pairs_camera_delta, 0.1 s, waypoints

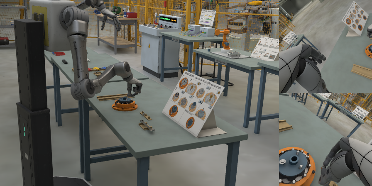R -39 19 2240, -8 92 39, 80 -18 57, 0, tips 18 39 122, 19 61 124, 7 48 69, -11 46 62. L -213 -462 2561, -2 96 28, -98 -8 20, 104, tips 9 10 133, 25 -112 135, 6 -113 135, -11 -113 131. Base. Camera 743, 2 -96 -28

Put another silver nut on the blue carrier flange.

R: position x=-40 y=-6 z=+35 rotation rx=+3.2 ry=+6.4 rz=+3.7 thumb thumb_x=+1 thumb_y=+10 thumb_z=-4 index index_x=+1 index_y=-8 index_z=-3 ring ring_x=+0 ring_y=+1 ring_z=-1 | L: position x=+0 y=+0 z=+0 rotation rx=-0.3 ry=-0.3 rz=+0.0 | base forward=+0 left=-1 turn_left=+0.1
